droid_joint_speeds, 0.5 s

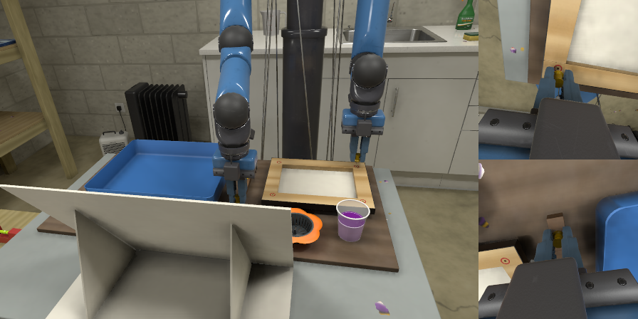R joints -10 43 40 0 -83 10, 658 -116 819, 0 0 -100, 0 -100 0, 14. L joints -6 9 101 0 -110 6, 483 171 855, 0 0 -100, 0 -100 0, 14. Torso joints 692. Base. Camera 1291 47 1297, -84 -21 -49, -20 98 -6

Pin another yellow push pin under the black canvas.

[-0.10, -0.07, 0.41, 0.00, -0.34, 0.10, 1.00, 0.00, 0.00, 0.00, 0.00, 0.00, 0.00, 1.00, 0.000, 0.000, 0.000, 0.000]
